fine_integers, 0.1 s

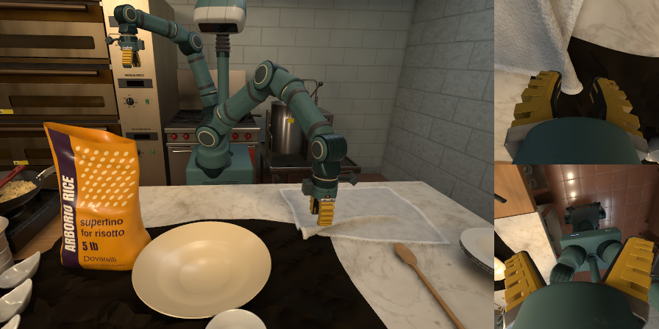R 390 48 448, 0 0 -100, 0 -100 0, 87. L -255 665 88, 0 0 -100, 0 100 0, 40. Camera 5 1302 490, -8 -93 -36, -100 8 2
39028,4814,44822,-31414,1,4,8701,-25519,66524,8763,-23,-31414,2,3963

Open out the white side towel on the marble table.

39025,4809,44827,-31415,1,2,8699,-25431,66539,8671,-59,-31408,-23,4875
